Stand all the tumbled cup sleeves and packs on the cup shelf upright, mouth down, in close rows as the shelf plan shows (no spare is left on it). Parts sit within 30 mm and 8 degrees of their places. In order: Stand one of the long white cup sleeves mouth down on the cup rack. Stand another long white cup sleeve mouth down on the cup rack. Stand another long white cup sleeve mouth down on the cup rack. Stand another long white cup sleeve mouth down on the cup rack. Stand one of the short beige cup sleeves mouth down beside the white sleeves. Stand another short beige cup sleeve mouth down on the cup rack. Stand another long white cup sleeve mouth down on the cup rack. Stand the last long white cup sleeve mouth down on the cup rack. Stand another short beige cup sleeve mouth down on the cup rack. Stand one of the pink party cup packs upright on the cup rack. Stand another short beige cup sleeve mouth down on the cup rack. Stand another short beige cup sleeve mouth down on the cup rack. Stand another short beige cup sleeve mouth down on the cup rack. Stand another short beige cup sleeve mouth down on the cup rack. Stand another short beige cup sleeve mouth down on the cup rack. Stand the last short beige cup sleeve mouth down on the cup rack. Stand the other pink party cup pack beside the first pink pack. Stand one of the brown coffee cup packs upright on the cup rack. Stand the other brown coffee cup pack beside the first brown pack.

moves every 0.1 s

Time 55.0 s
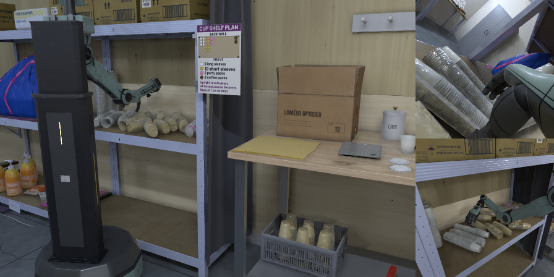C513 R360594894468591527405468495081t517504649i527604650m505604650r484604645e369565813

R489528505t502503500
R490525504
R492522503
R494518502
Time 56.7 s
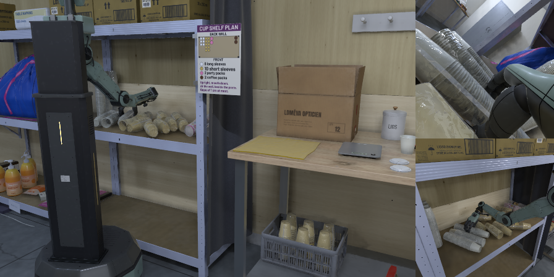C513 R354609897469591528405469496067t519512649i527598650m505599650r484595645e365568813

Rt503538493i500481497m501489498r500495499
Rt503541490i500478496m501488497r500494499
Rt503542490i500476496m501485497
Ri500476496m500485497
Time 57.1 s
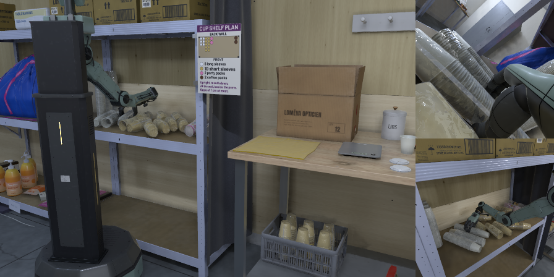C513 R354609897469591528405469496062t520517649i527597650m505598650r484595645e365568813

Rr500494499
Ri500476496
R501494500
R503483499
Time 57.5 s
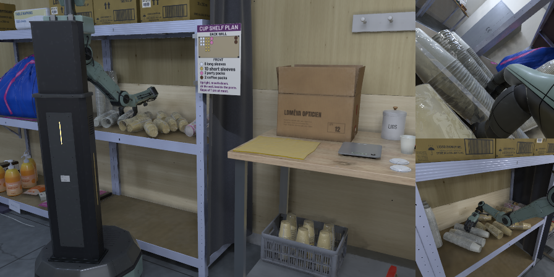C513 R354607897469591528405469496062t521516649i527597650m505597650r484594645e365568813

R503472501499503501500
R502466503496508502500
R501467506494514504500
R499473509493518506500
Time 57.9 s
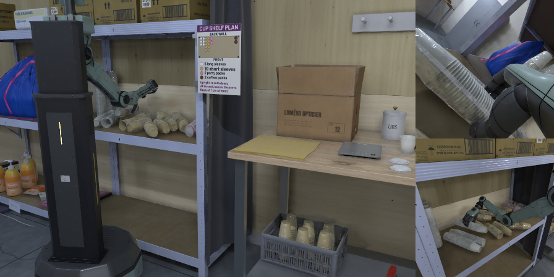C513 R355593899469592526407465514062t521516649i527597650m505597650r483594645e366568812

R497479510493519506500t501541489r501495500
R496484509494517505500
R496490506497511504500
R498495503499505502500
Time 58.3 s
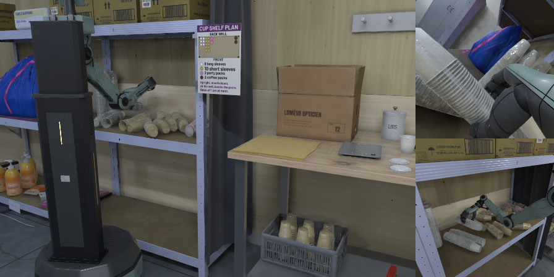C513 R353587903469592526415461536061t521516649i527597650m505597650r484594645e364571809

hold
hold
hold
hold
R496490506498505503500t500541490r500494499
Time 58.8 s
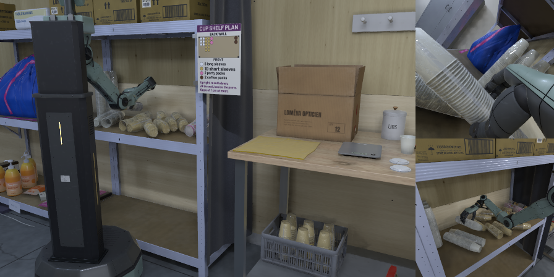C513 R353587903469591526415461536061t521516649i527597650m505597650r484594645e364572809

R491480513495511505500
R489477515493516507500
R489479514492520509500
R491480514492523511500
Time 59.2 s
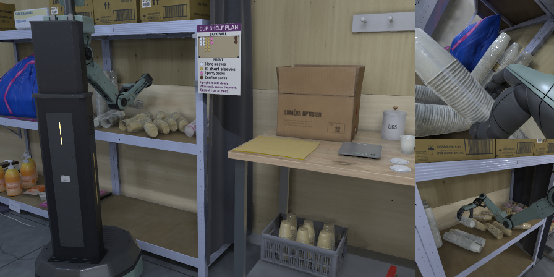C513 R348578910465591524431458559061t520516649i527597650m505597650r484594645e361572810

R492481515493524511500
R491482517494524511500
R492483518495524512500
R493483518496524513500
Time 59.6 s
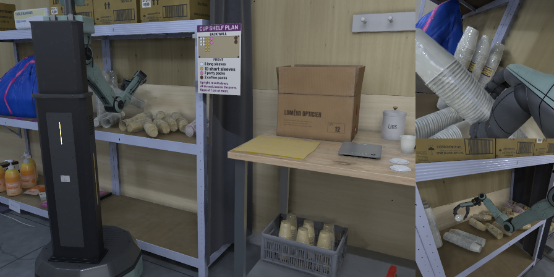C513 R345571917460587527460457581061t520516649i527597650m505597650r484594645e356576807

R493484518497524513500
R494484519498524513500
R494485520499524513500t499541490r501494499
R494487521500524513500
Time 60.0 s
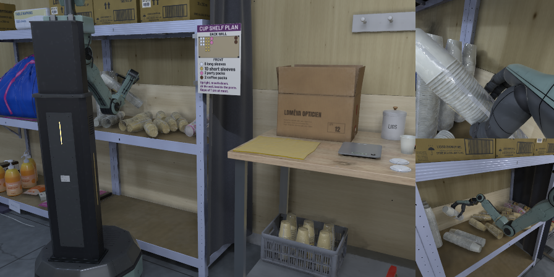C513 R342562928454579540507458590061t520516649i527597650m505597650r484594645e350579806

R494488521501524514500
R494488521503523514500
R493490520504522513500
R493493519505521514500
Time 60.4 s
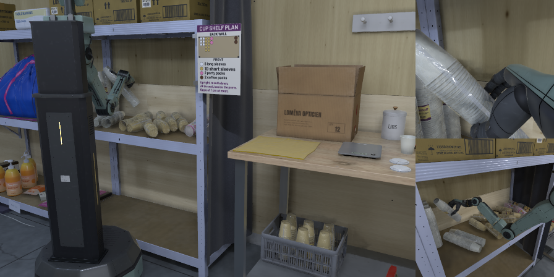C513 R341556938455568558546461580062t519516649i527596650m505597650r484594645e342580806

R493495519506520514500
R493498519506518513500
R492499518507517512500
R492502517507515512500t502541490m501487498
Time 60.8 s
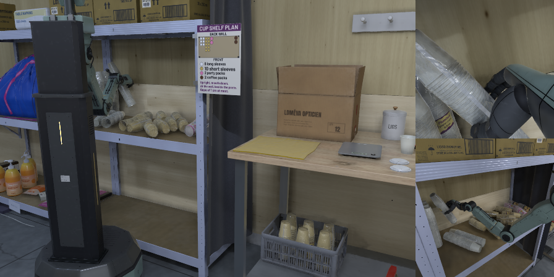C513 R338554947461552576573468560061t518516649i527596650m505597650r484594645e335580807

R492506516507513512500
R492510514506512512500
R492514513506512513500
R492519513505511512500
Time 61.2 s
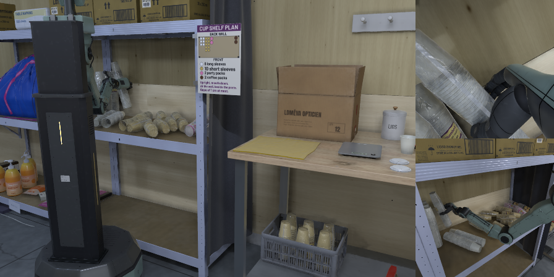C513 R336558953467537587588479542062t518516649i527596650m505597650r484594645e329579809

R492524512503509512500
R493524511502507511500
R495522511502506508500
R495518510501504505500t503541489
